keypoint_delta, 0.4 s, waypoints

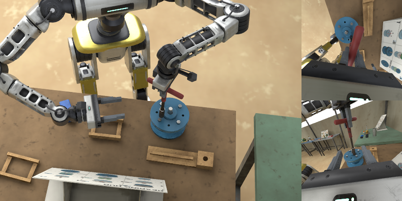R -28 1456 885, 98 0 19, 19 1 -98, 60. L 126 1390 917, 2 100 3, -50 4 -86, 17. Base. Camera 2466, 5 84 53, 100 -6 0

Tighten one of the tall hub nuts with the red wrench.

R500500500500499500500499500 L500505501508498514491500485 B500500500
